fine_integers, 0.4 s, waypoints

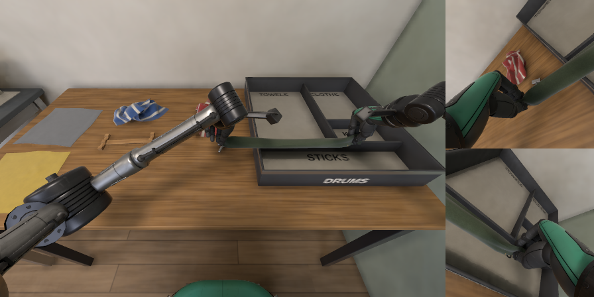R 505 -398 155, 0 -14 -99, 100 0 0, 0, tips 15 39 124, 23 51 126, 3 50 124, -13 47 122, -27 49 109. L 503 3 152, 0 14 -99, -100 0 0, 0, tips 16 -39 125, 23 -53 126, 5 -48 125, -13 -47 122, -27 -49 109. Base. Head 0 43. Camera 120 0 535, 67 0 -74, 0 -100 0
50474,-39771,15476,21443,21514,-1479,0,1460,3929,12415,2330,5071,12582,348,4964,12449,-1262,4680,12184,-2743,4875,10886,50323,307,15151,-21478,21440,1475,0,1583,-3934,12542,2266,-5274,12640,541,-4835,12550,-1275,-4662,12197,-2710,-4937,10948,0,0,0,-10,7491

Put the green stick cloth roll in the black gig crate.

50467,-39812,15481,21441,21516,-1479,0,1854,6752,11081,1849,3183,11683,444,4368,12115,-1261,4673,12185,-2794,4947,10963,50317,300,15166,-21471,21441,1480,12,1871,-7091,11048,1883,-3203,11743,502,-4064,12117,-1275,-4656,12197,-2716,-4931,10948,1,-991,1,-8,7491
